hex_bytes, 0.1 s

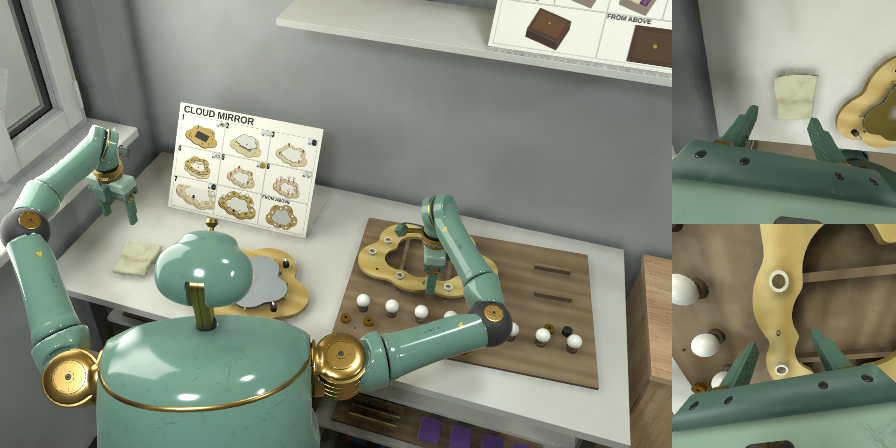R 256 1116 1114, 1 100 0, 10 0 100, 74. L -518 1022 1226, 1 100 0, 92 0 -40, 70. Base. Camera 1163, 1 65 76, 100 -2 0

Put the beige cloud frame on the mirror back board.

7FF80682C80080080053B8008008008008008005D9800800800
